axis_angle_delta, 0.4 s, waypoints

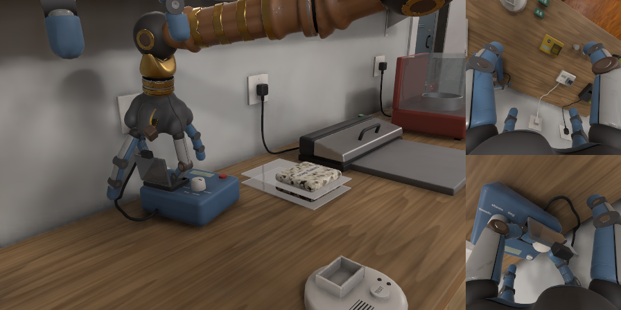R 945 43 86, 20 -4 -98, 98 9 20, 37, tips 0 -29 163, 116 0 177, 0 27 163, -115 0 177. L 671 287 368, 1 -3 -100, -95 32 -2, 195, tips 0 110 179, 110 0 179, 0 -110 179, -110 0 179. Camera 305 414 361, 70 -64 -32, -68 -73 -4

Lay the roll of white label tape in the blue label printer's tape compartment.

right position: 0.0 -0.3 -0.2; rotation: -0.44 0.38 -0.82 0.1; gripper: 2.2; thumb: 0.0 0.7 -0.4; index: 0.0 0.0 0.0; middle: 0.0 -1.0 -0.6; ring: 0.0 0.0 0.0
left position: 0.0 -0.1 0.0; rotation: 0.88 -0.46 -0.09 0.1
